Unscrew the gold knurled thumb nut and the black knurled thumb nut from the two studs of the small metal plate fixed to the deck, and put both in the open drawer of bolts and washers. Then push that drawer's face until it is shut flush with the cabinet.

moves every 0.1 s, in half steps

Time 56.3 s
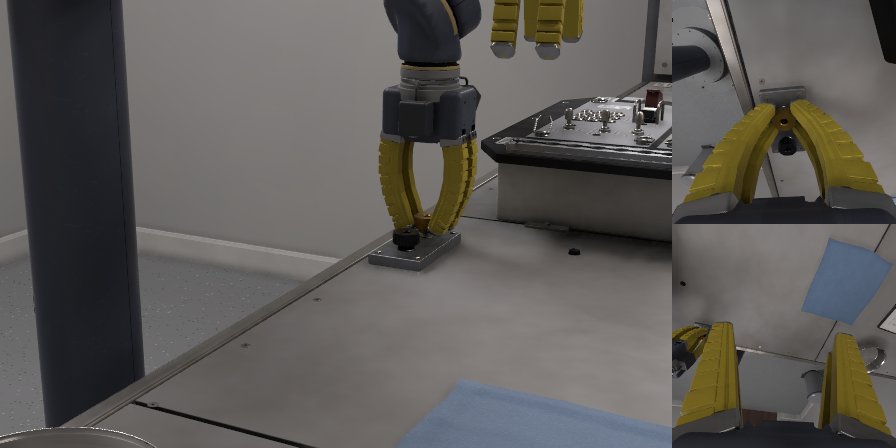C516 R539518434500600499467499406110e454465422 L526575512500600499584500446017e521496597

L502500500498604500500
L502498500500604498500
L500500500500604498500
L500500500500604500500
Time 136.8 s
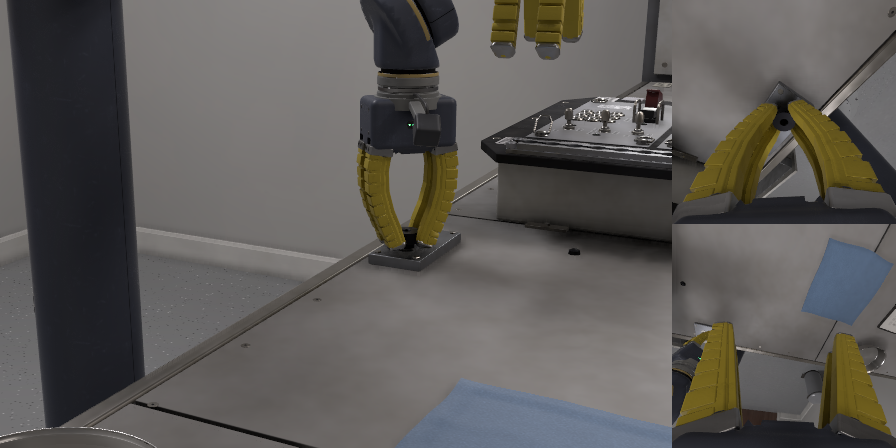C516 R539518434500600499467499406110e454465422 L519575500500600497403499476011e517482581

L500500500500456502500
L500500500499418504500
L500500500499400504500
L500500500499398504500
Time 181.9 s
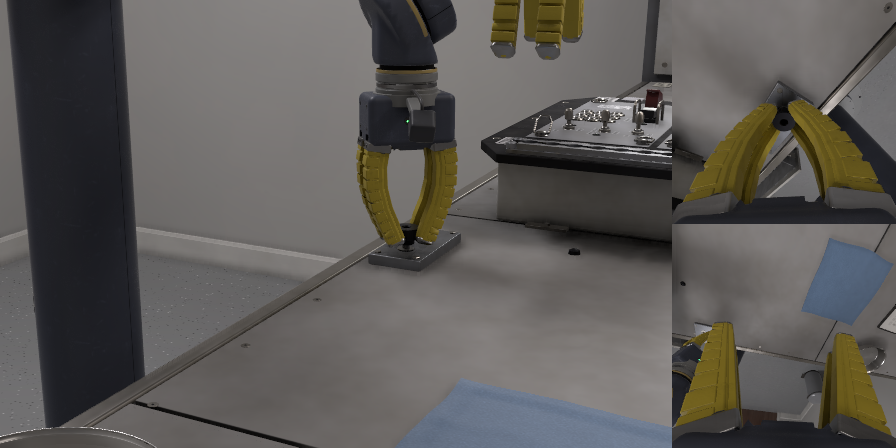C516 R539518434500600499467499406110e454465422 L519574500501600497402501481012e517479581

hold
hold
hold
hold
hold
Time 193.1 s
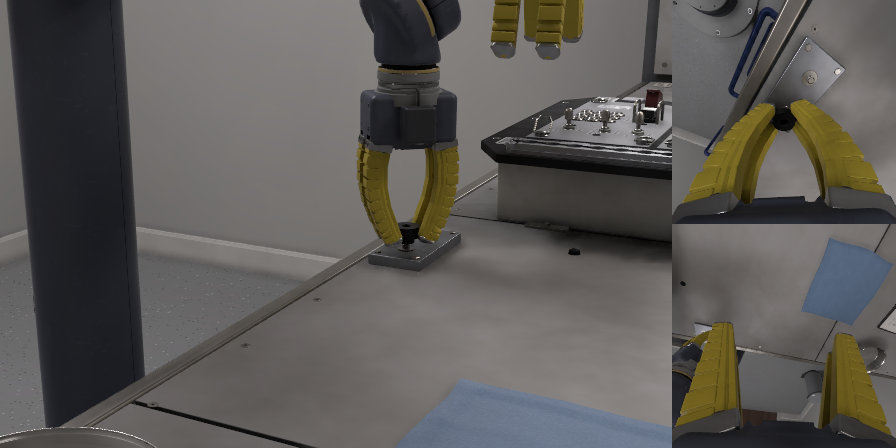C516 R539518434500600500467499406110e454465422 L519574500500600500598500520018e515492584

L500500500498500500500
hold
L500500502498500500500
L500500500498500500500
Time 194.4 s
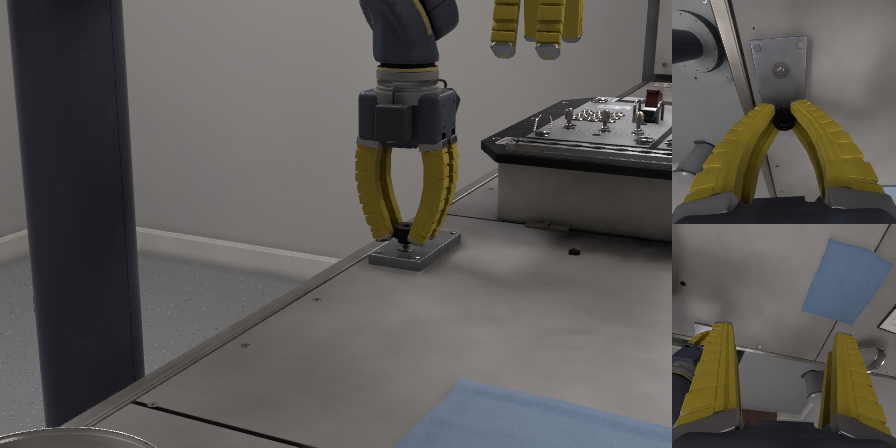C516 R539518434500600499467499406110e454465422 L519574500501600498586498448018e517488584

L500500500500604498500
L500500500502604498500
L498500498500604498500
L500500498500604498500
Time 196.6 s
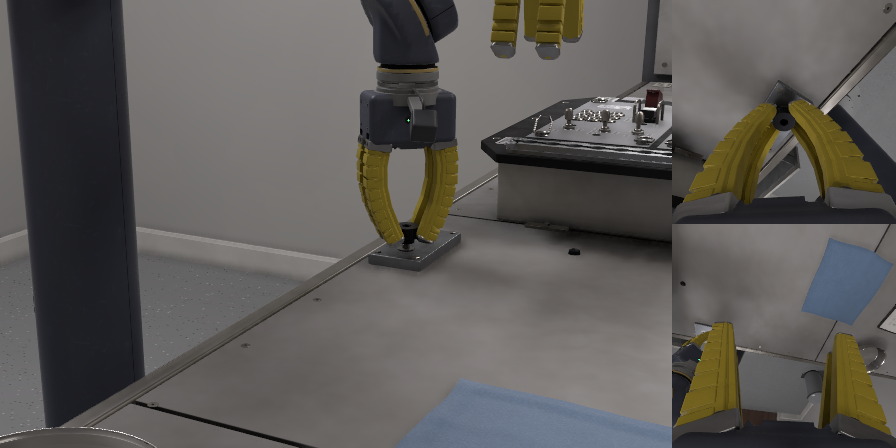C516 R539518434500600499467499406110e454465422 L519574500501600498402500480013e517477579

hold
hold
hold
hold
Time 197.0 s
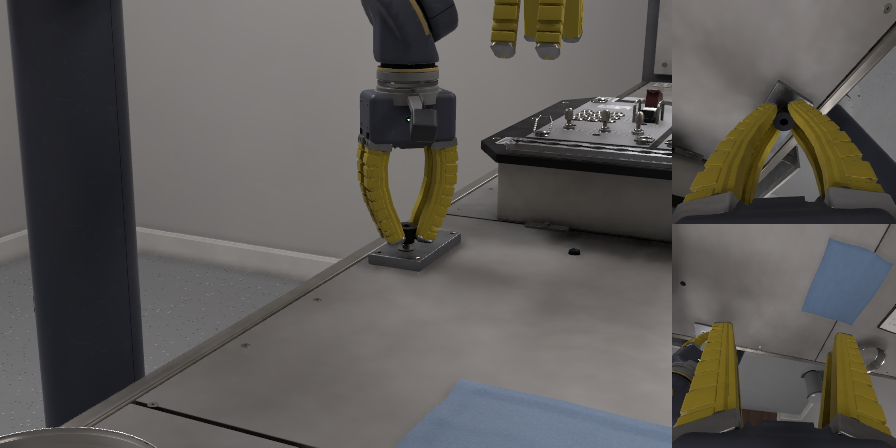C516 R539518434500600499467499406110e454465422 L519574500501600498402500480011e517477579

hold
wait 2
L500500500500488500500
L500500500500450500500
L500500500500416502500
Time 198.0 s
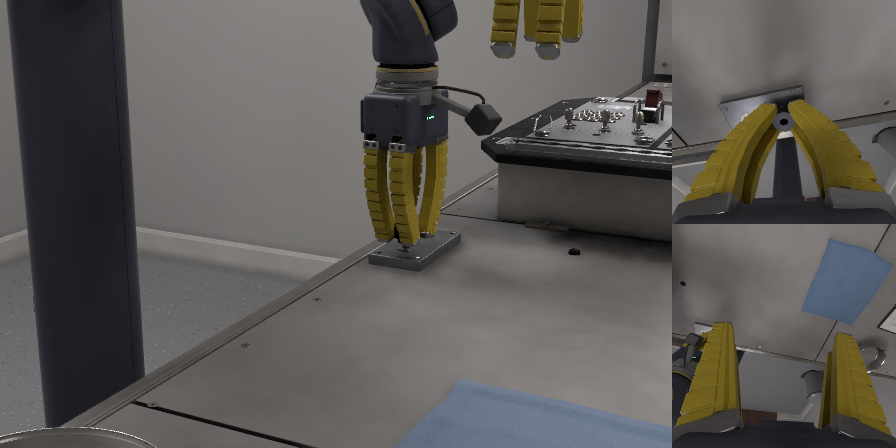C516 R539518434500600500467500406110e454465422 L519574500501600498452499412011e517480580

L500500500497398504500
L500502500499398504500
L500502500500398502500
L500500500500396502500
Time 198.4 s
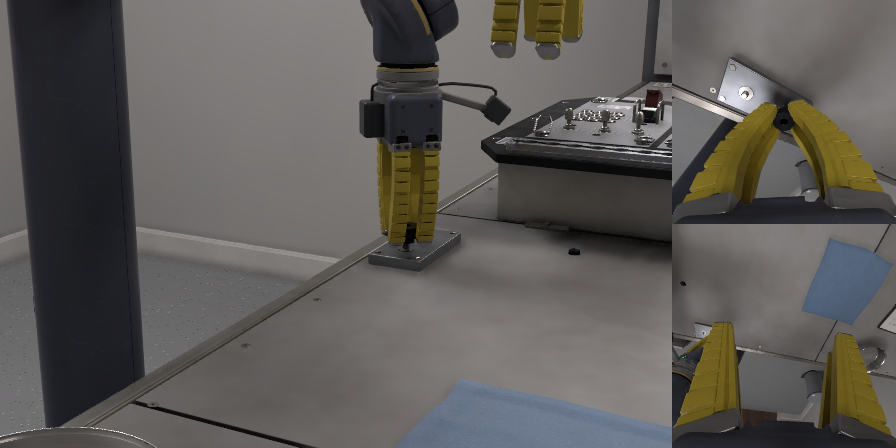C516 R539518434500600500467499406110e454465422 L519574500501600498524498403011e517483581

L500500500498396502500
L500500500497396504500
L500500500500398502500
L500500500500398502500
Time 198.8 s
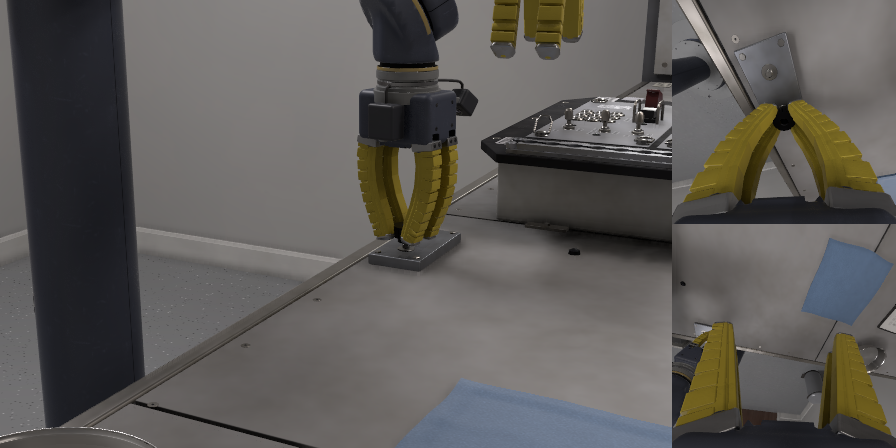C516 R539518434500600500467499406110e454465422 L519574500501600498583498444011e517486583

L500500500500398502500
L500500500497396504500
L500500500497408504500
L500500500498446502500
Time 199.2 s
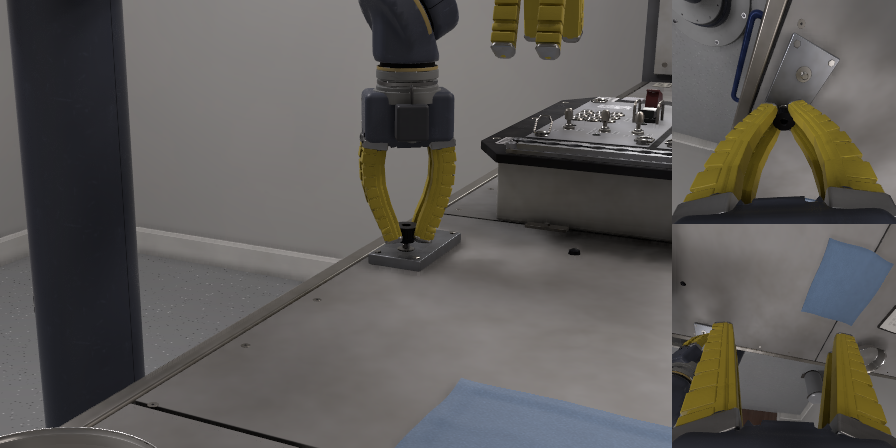C516 R539518434500600500467500406110e454465422 L519574500501600498599499513011e516490584

hold
L500500500500498500500
hold
hold
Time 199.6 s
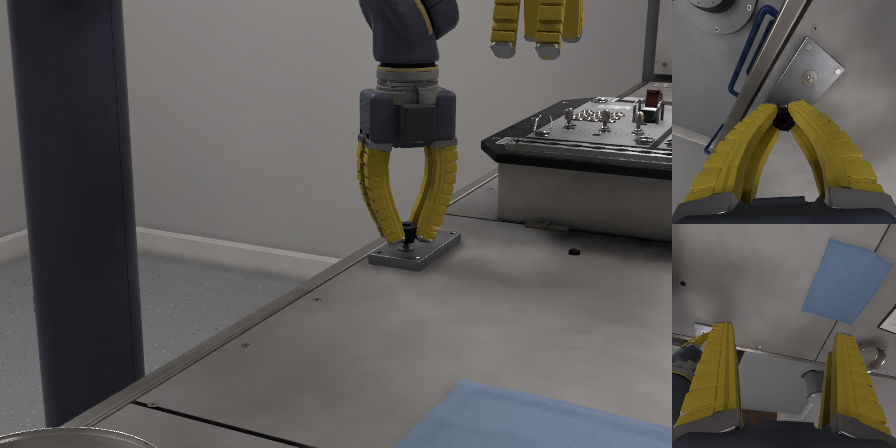C516 R539518434500600500467499406110e454465422 L519574500501600498598500521011e516491584

L500498500e499506504
L500496500e499508504
hold
hold
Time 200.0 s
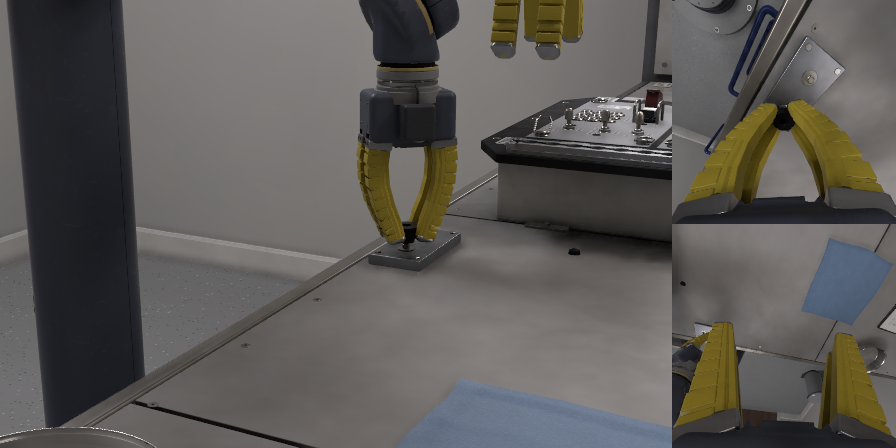C516 R539518434500600500467499406110e454465422 L519574500501600498598500520011e516492585

L500500500500500500515
L500500500500500500508
hold
hold
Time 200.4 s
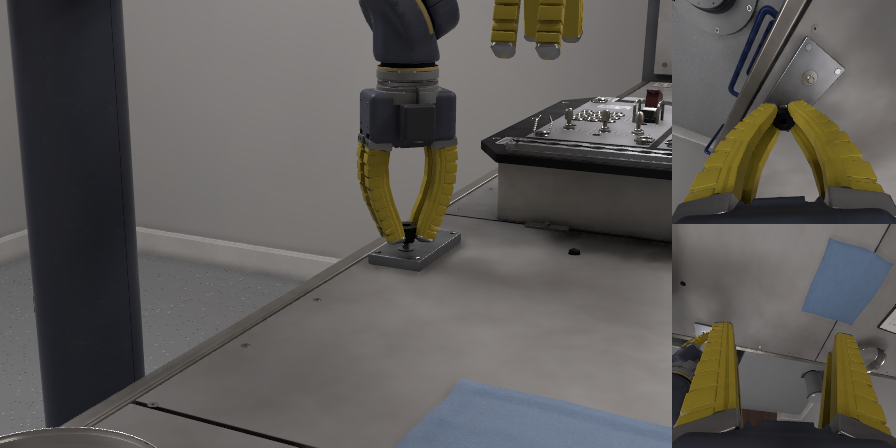C516 R539518434500600499467499406110e454465422 L519574500501600498598500520015e516492585

hold
hold
hold
hold
hold
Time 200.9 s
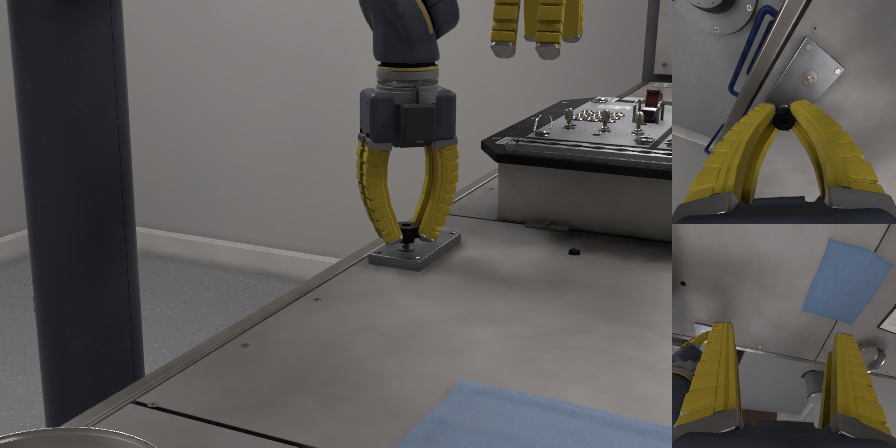C516 R539518434500600499467499406110e454465422 L519574500501600498598500520018e516492585

L500500500500512500500
L500500500500550498500
L500500500500586498500
L500500500500602498500
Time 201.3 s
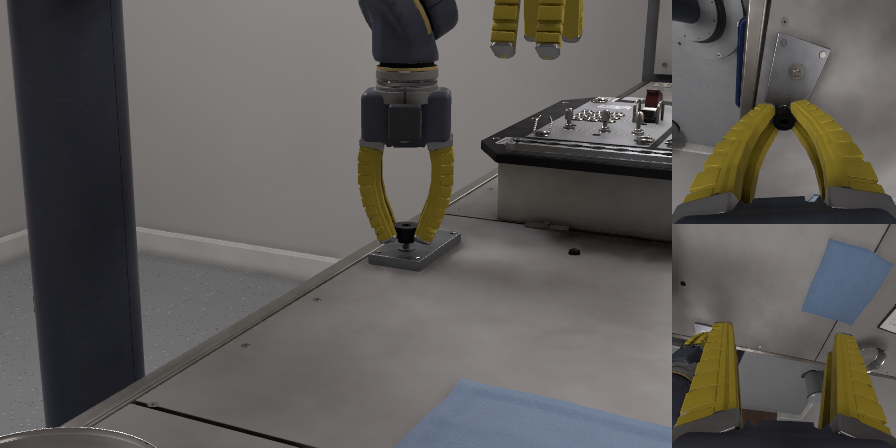C516 R539518434500600499467499406110e454465422 L519574500501600498598499479018e516490584

L500500500502604498500
L500500500502604498500
L500500498500604498500
L500500500500604498500
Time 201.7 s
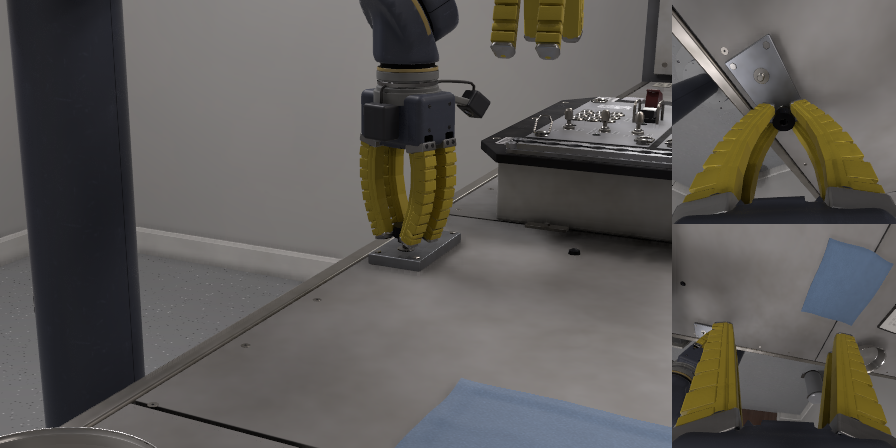C516 R539518434500600499467499406110e454465422 L519574500501600498558498418018e517486583

L498500500500604498500
L498500500500604498500
L500500502500604498500
L502500500500604498500
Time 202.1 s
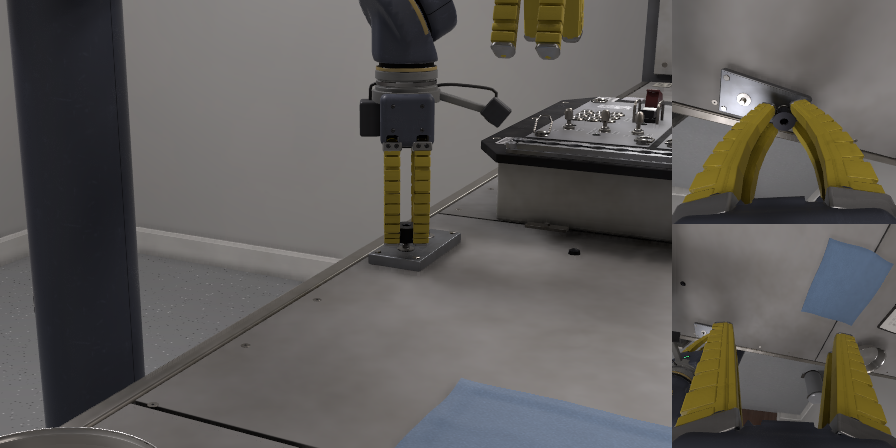C516 R539518434500600499467499406110e454465422 L519574500501600498487498401018e517482581

L500500500502604498500
L500500498500604498500
L502500500500604498500
L502500500500604498500
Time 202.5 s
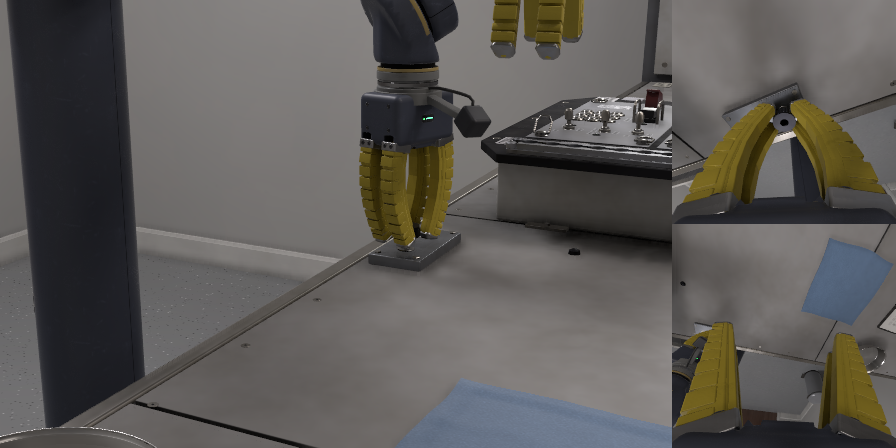C516 R539518434500600499467499406110e454465422 L520574500501600498423499436018e517479580

L500500500500604498500
L498500498500584498500
L500500500500546498500
hold
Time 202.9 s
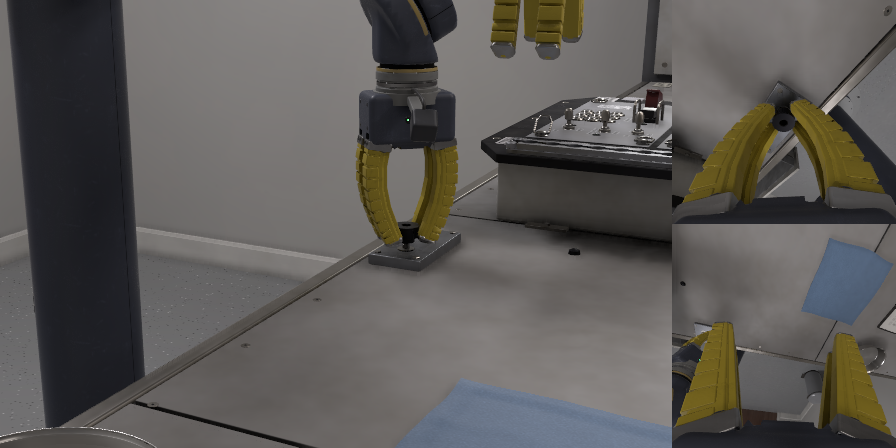C516 R539518434500600500467499406110e454465422 L519574500501600498402501480018e517477579

L500500502
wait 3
L500500500500500500482
hold
hold
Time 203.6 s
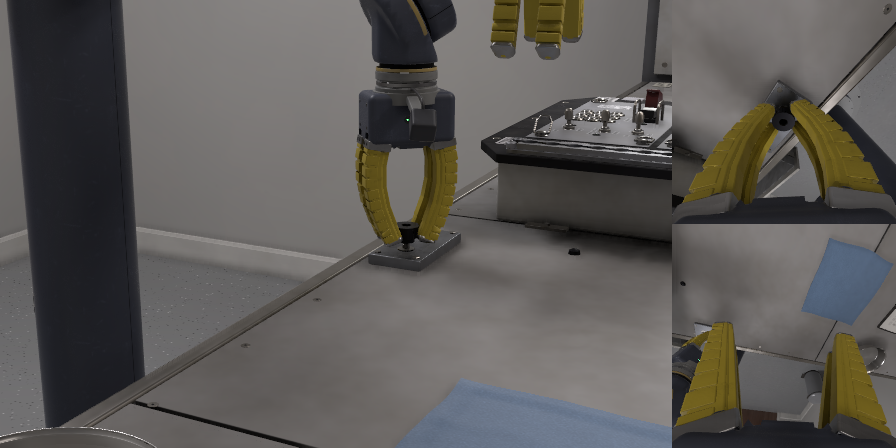C516 R539518434500600500467499406110e454465422 L519574500501600498402500479018e517477579

hold
hold
hold
hold
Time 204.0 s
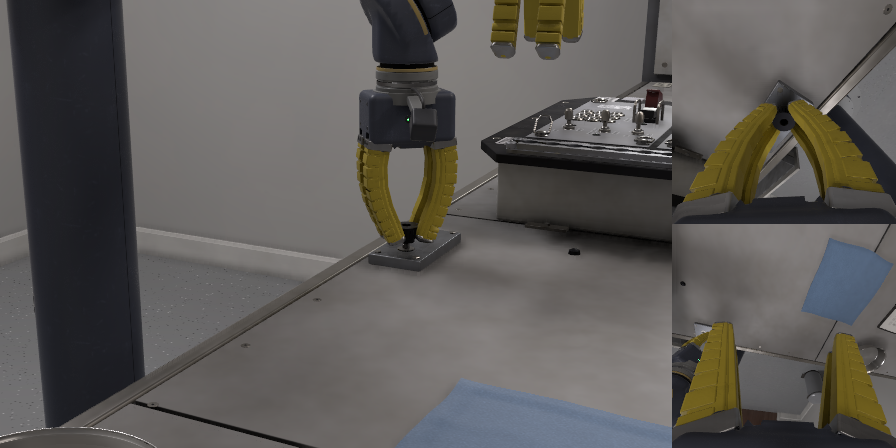C516 R539518434500600499467499406110e454465422 L519574500501600498402501479012e517477579

hold
hold
L500500500
hold
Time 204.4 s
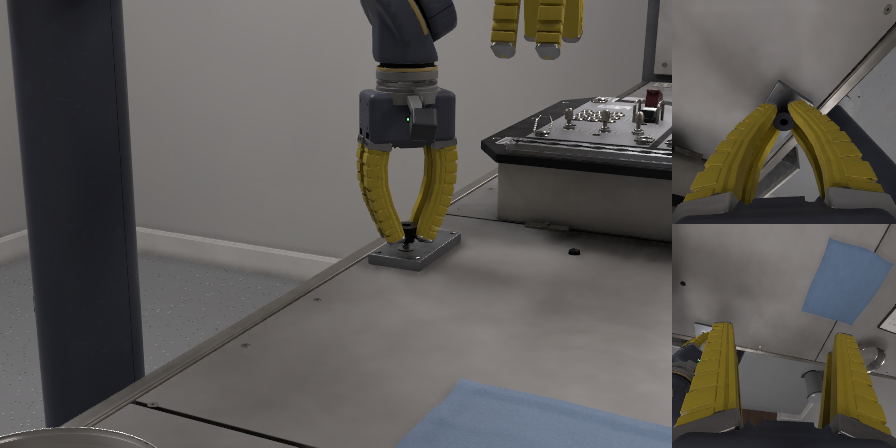C516 R539518434500600500467499406110e454465422 L519574500501600498402500479011e517477579

hold
L500500500500482500500
L500500500500444502500
L500500500500412502500
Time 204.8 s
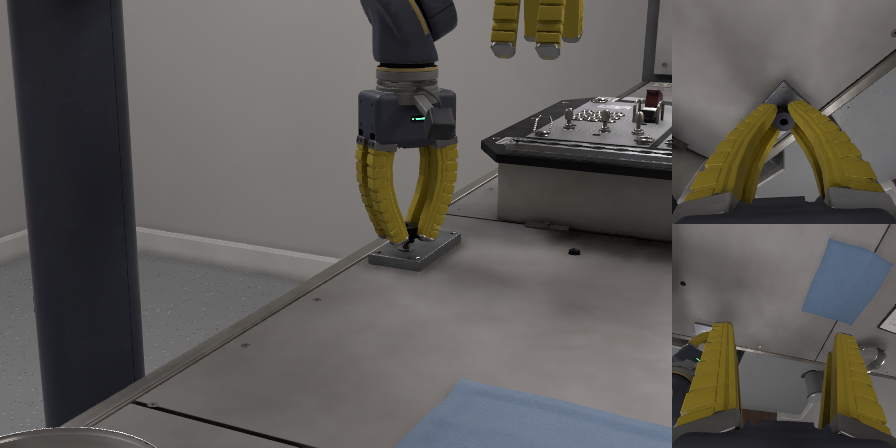C516 R539518434500600500467499406110e454465422 L519574500501600498411500455011e517477579

L500500500500398502500
L500500500500396502500
L500500500498396502500
L500502500498398502500
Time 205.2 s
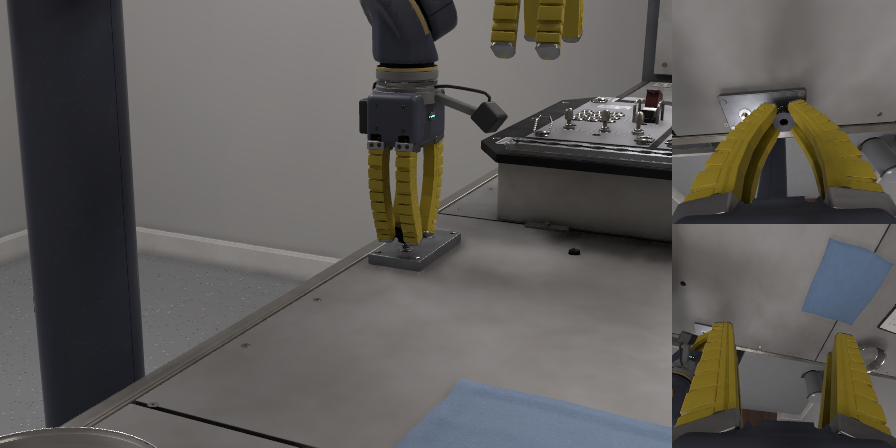C516 R539518434500600500467499406110e454465422 L519574500501600498465498406011e517479580

L500500500498398502500
L500500500499398504500
L500502500499398504500
L500502500500396502500
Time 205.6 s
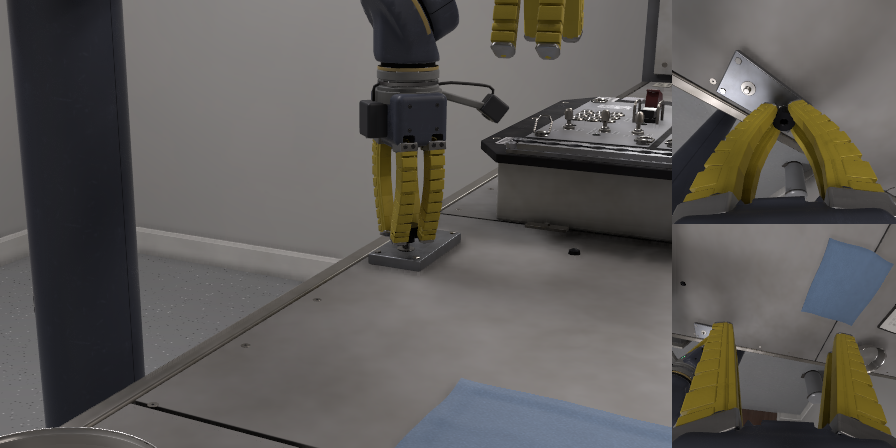C516 R539518434500600500467499406110e454465422 L519574500501600498536498407011e517483582

L500500500500396502500
L500500500500398502500
L500500500500398502500
L500500500500398502500
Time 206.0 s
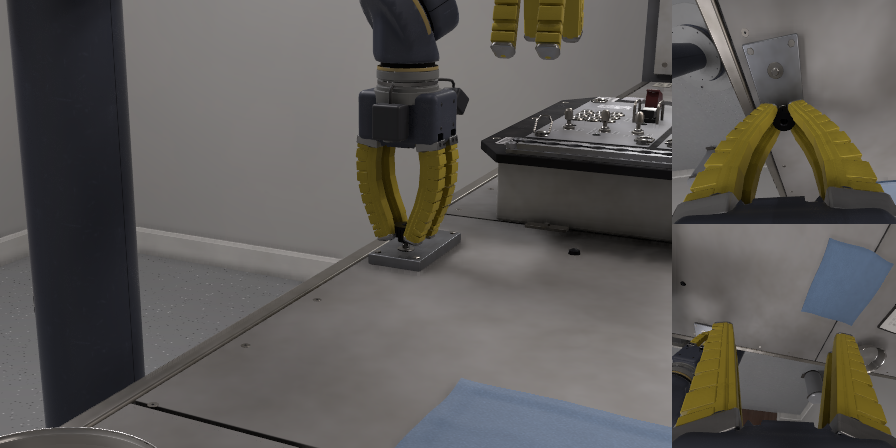C516 R539518434500600500467500406110e454465422 L519574500501600498590499456011e517486583

L500500500500398502500
L500500500498396502500
L500500500498416502500
L500500500500454500500
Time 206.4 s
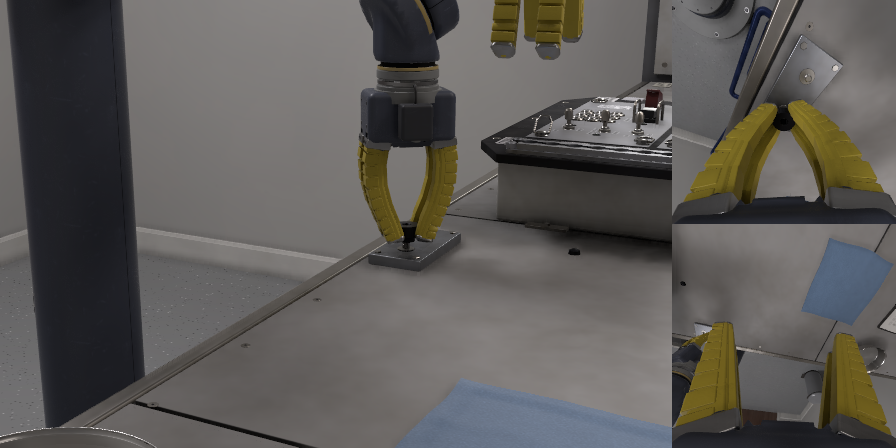C516 R539518434500600500467499406110e454465422 L519574500501600497598500518011e516490584

hold
hold
hold
L500498500500500500500
L500496500e499506504
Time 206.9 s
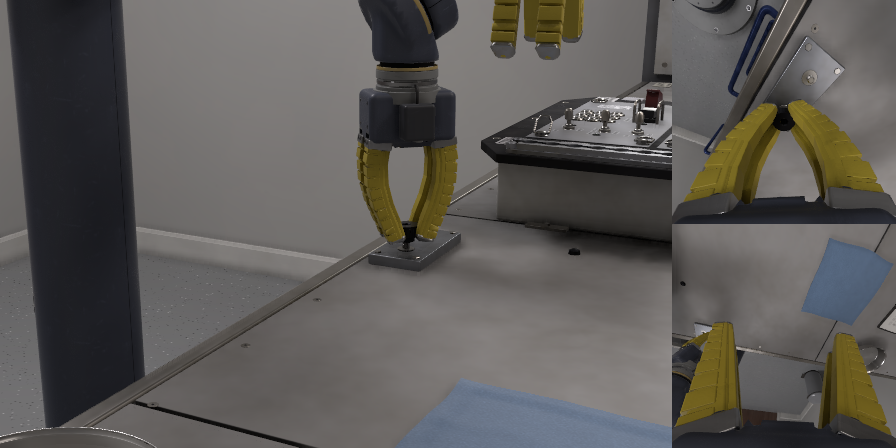C516 R539518434500600500467499406110e454465422 L519573500501600498598499521011e516490584

hold
hold
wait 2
L500498500
hold
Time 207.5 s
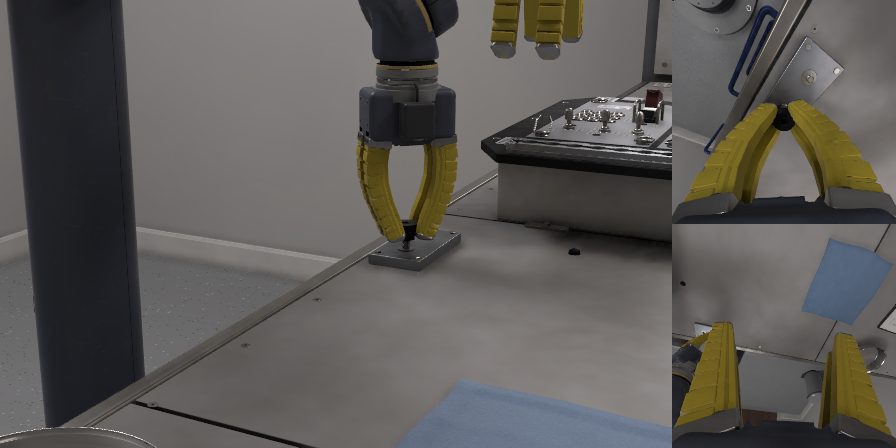C516 R539518434500600500467499406110e454465422 L519573500501600498598499521011e516491584

hold
hold
L500498500
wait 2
L500498500
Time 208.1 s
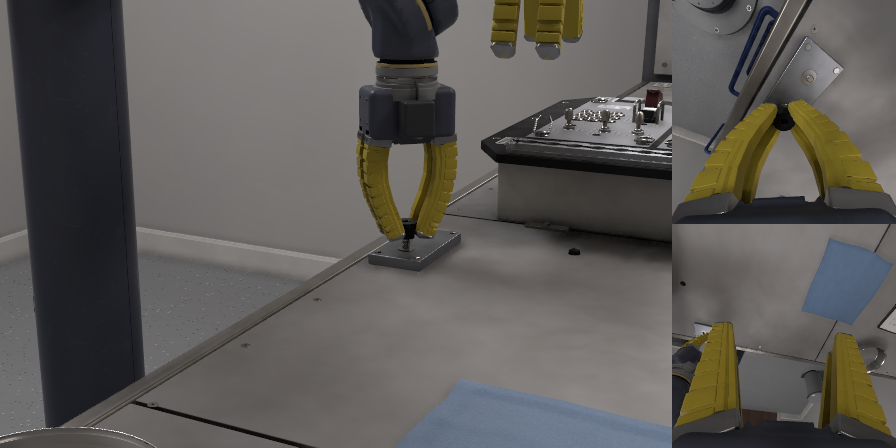C516 R539518434500600500467499406110e454465422 L519573500501600498598499521011e516491584

hold
hold
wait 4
L500494500
L500486500
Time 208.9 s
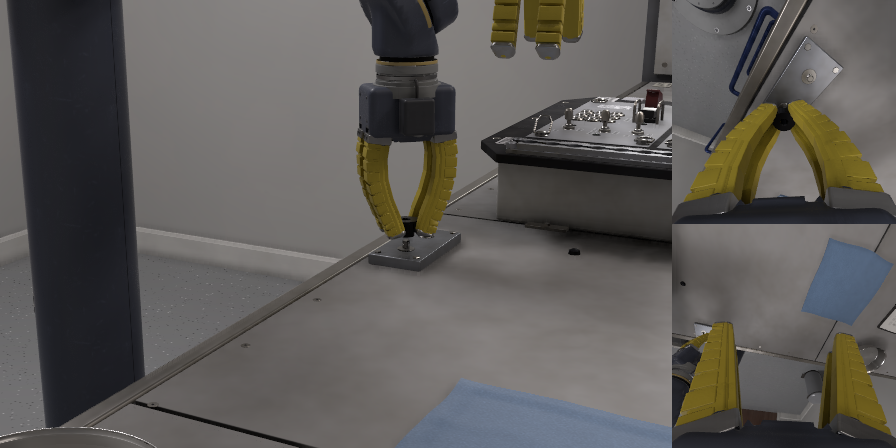C516 R539518434500600500467499406110e454465422 L519572500501600498598499521011e516490585

L500474500e505494505
L498464502e507498509
L498464502500502500500
L497470506500504500500
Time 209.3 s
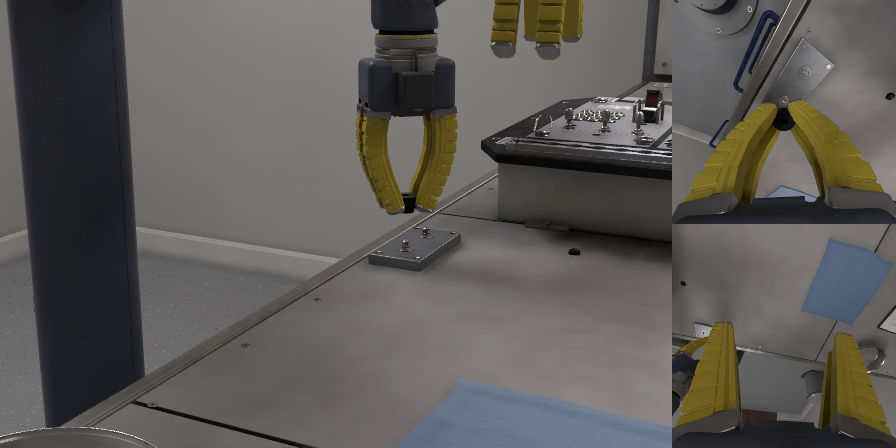C516 R539518434500600500467500406110e454465422 L519565500501600498598499520011e518489586

L491480519502508500500
L486486536502512500500
L478490561500516500500
L471492585500518502500
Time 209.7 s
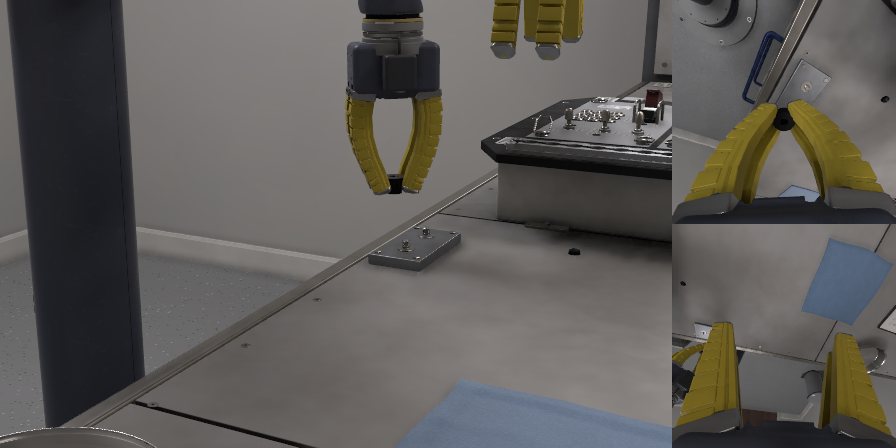C516 R539518434500600500467500406110e454465422 L515562510502600498599498511011e523486593

L466494602502518502500
L469498609502518502500
L478500606502518502500
L489500599504518503500
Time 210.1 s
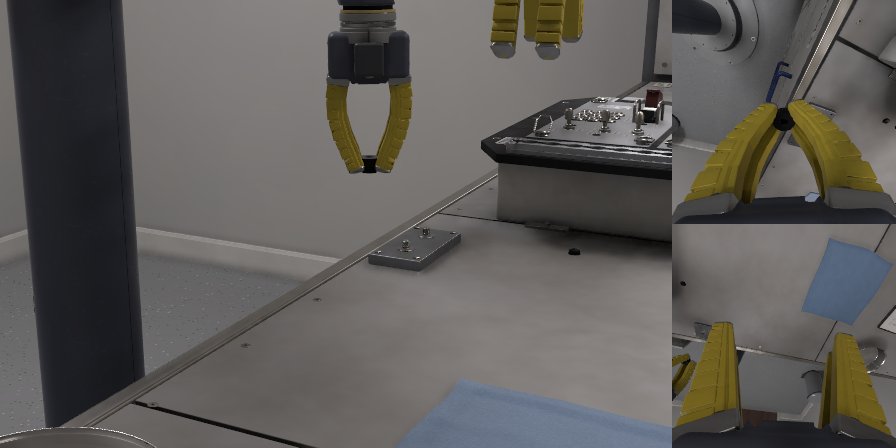C516 R539518434500600500467500406110e454465422 L510561531501600497600499498011e531486612

L498504593504520503500
L506510590504520501500
L510514591502522500500
L510514591502522500500
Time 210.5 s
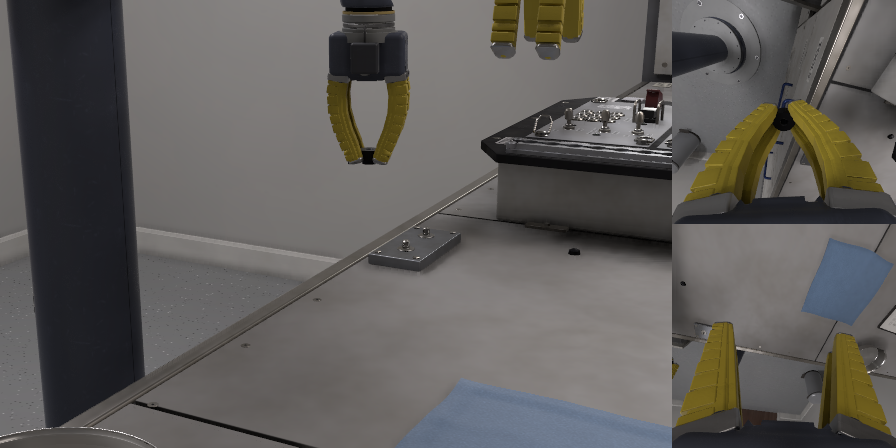C516 R539518434500600500467500406110e454465422 L511563550501600498598499483011e535484629

L508520590502520502500
L509526588502520502500
L508530590502522500500e502496581
L510530591500522500500e498492579
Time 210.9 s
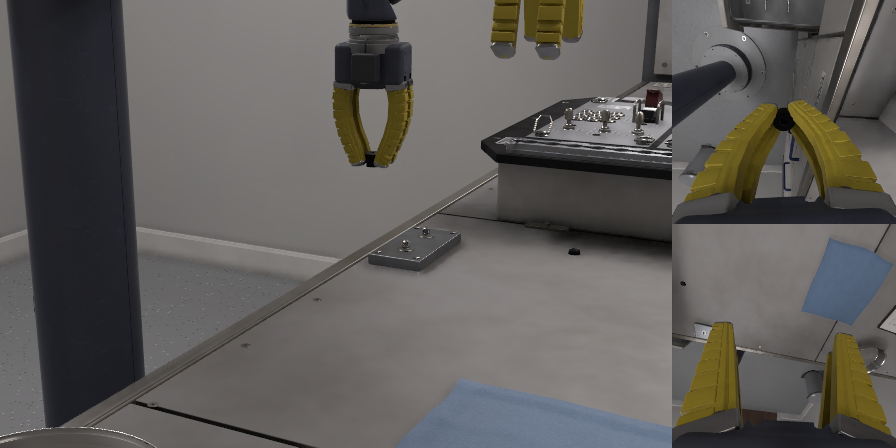C516 R539518434500600500467500406110e454465422 L513569569500600499595499468011e536484646

L513532589500520500500
L513534585502520500500
L512534583502520500500
L508532582502520500500
